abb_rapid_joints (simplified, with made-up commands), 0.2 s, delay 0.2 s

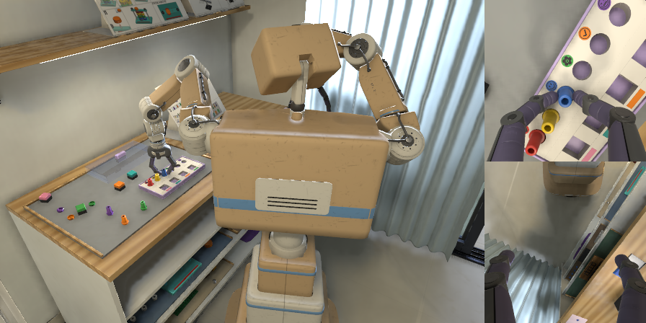R joints 139 -15 -120 57 -85 60 61, 407 -51 1081, 0 0 -100, 0 100 0, 126, tips 0 -74 146, 0 74 147. L joints 115 11 119 116 54 -2 -113, 298 525 820, 17 4 -99, 18 -98 -1, 18, tips 0 17 146, 0 -17 147. Torso joints 434. Base. Camera -800 24 1600, 83 13 -54, 14 -99 -2
T_ROB_R: MoveAbsJ [138.8,-14.8,-120.4,56.9,-85.2,59.8,61.2], v10, fine, tool0;
T_ROB_R: g_MoveTo 126.1;
T_ROB_R: Set_thumb [0.0,-74.4,146.1];
T_ROB_R: Set_index [0.0,73.6,146.7];
T_ROB_L: MoveAbsJ [115.4,10.6,118.9,115.9,54.0,-2.4,-112.6], v10, fine, tool0;
T_ROB_L: g_MoveTo 17.6;
T_ROB_L: Set_thumb [0.0,17.5,145.5];
T_ROB_L: Set_index [0.0,-16.8,146.7];
Set_torso [433.9];
Set_base [0.0,0.0,0.0];

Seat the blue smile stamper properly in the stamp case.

T_ROB_L: MoveAbsJ [115.7,10.4,118.7,116.2,54.1,-2.3,-112.7], v10, fine, tool0;
T_ROB_L: g_MoveTo 31.6;
T_ROB_L: Set_thumb [0.0,26.2,146.5];
T_ROB_L: Set_index [0.0,-22.5,146.9];
Set_base [-0.2,0.1,0.0];
